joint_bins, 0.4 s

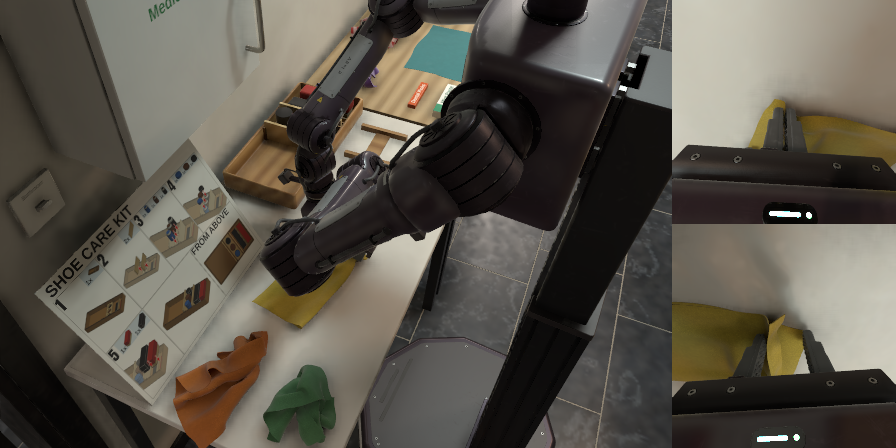R joints 75 5 -123 74 -54 2 -22, 396 -12 779, -14 2 -99, 7 -100 -3, 43. L joints 43 17 -96 96 -66 -61 163, 308 2 779, 26 2 -97, -8 100 0, 2. Torso joints 821. Base. Camera -33 747 1781, 32 -59 -74, -88 -48 0

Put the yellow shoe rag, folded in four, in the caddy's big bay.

126 127 127 126 129 128 127 100 128 128 128 128 128 128 128 7 128 128 128 128
